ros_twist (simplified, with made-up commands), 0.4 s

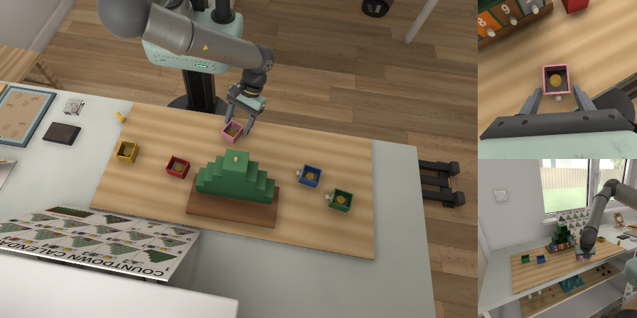R 340 280 32, 43 -20 -88, -41 -91 0, 63. Base. Camera 855 366 819, -45 -7 -89, -18 98 2

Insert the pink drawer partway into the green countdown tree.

twist: {linear: {x: 0.000, y: 0.000, z: 0.000}, angular: {x: 0.00, y: 0.00, z: 0.00}}
gripper: {position: 0.048}
cmd_vel: {linear: {x: 0.000, y: 0.000}, angular: {z: 0.000}}
